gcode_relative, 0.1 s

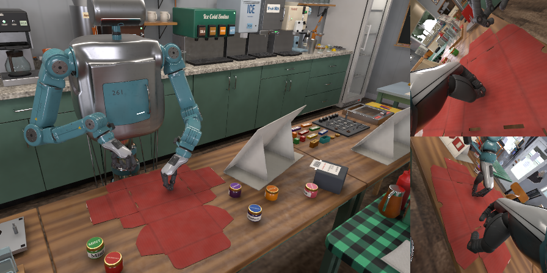R 320 -101 72, 0 0 -100, 85 53 0, 19, tips 17 23 106, 17 71 107, 6 44 75. L 443 41 17, 0 0 -100, -29 96 0, 0, tips 14 -44 123, 20 -50 125, 5 -48 124. Base. Camera 1294 -383 706, -74 51 -44, 55 83 4

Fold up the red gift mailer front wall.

T1 G91 G1 X0.0 Y0.0 Z0.0 A0.0 B0.0 C0.0 S19.4
T2 G91 G1 X0.0 Y-0.2 Z-1.1 A0.0 B0.0 C0.0 S0.3
